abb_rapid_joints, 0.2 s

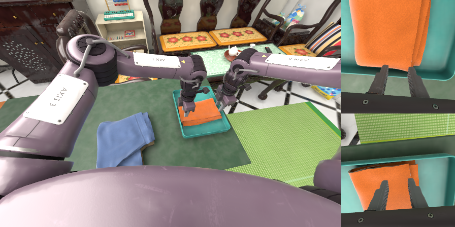R joints 106 43 -123 91 -68 11 35, 518 -262 843, -1 0 -100, -98 -22 1, 34. L joints 97 -3 -110 75 -72 12 91, 475 -67 843, -1 0 -100, -98 -21 1, 34. Torso joints 677. Base. Head 2 58. Camera 126 0 1374, 53 2 -85, 4 -100 0
T_ROB_R: MoveAbsJ [105.5,42.7,-122.6,91.0,-68.4,11.0,34.7], vmax, fine, tool0;
T_ROB_R: g_MoveTo 33.5;
T_ROB_L: MoveAbsJ [97.1,-2.7,-109.7,75.5,-71.9,12.1,91.2], vmax, fine, tool0;
T_ROB_L: g_MoveTo 34.0;
Set_torso [677.3];
Set_base [0.0,0.0,0.0];
Set_head [2.1,57.5];

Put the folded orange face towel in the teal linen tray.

T_ROB_R: MoveAbsJ [106.3,45.1,-122.5,94.2,-68.4,9.5,35.3], vmax, fine, tool0;
T_ROB_L: MoveAbsJ [97.2,-2.4,-109.1,77.7,-72.2,10.9,93.0], vmax, fine, tool0;
T_ROB_L: g_MoveTo 44.0;
Set_base [-0.1,0.2,0.0];
Set_head [2.2,57.5];
